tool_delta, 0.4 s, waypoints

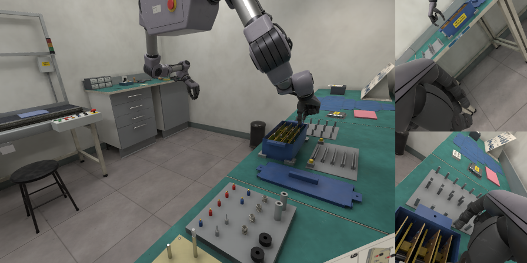R 479 312 884, 2 100 3, 75 -3 67, 34, tips 15 12 124, 23 78 126, 5 44 74, -11 40 66, -27 38 60. L -47 293 1458, 10 99 -3, -69 9 72, 8, tips 15 -35 124, 21 -58 125, 5 -58 125, -11 -40 66, -27 -38 59. Base. Camera 427, -2 36 93, 100 6 0

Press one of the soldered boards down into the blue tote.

R500506505498500509482t500514500i498488500m500500501r500500500l500499500 L500500500500500500501t500500500i500500500m500500500r500500500l499500500 B500500500
